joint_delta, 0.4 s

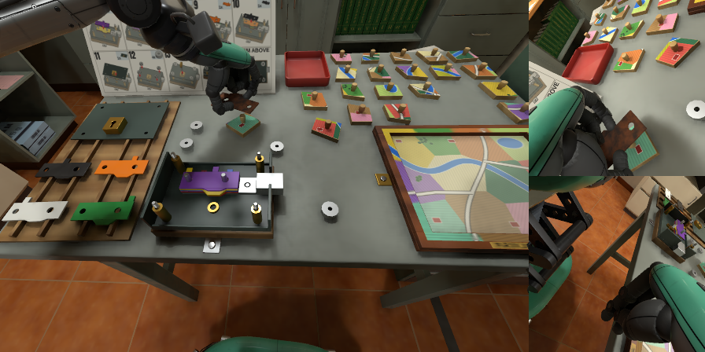R joints 9 51 40 142 116 -111 -41, 296 -260 852, -1 0 -100, -2 100 0, 0, tips 15 59 118, 24 48 125, 5 40 120, -10 42 60, -21 41 54. L joints 112 53 -83 109 83 -62 19, 579 104 851, 0 -1 -100, -77 63 0, 14, tips 17 -26 106, 17 -66 108, 6 -44 68, -10 -41 61, -22 -41 55. Torso joints 97. Base. Head 6 34. Camera 232 10 1108, 59 9 -80, 10 -99 -4

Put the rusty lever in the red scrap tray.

R503502503500505500503500t501496502i498496498m501505503r500500500l500500500 L531369466413416479661497t500499499i500503499m500500500r500500500l501500499 T499 B500500500
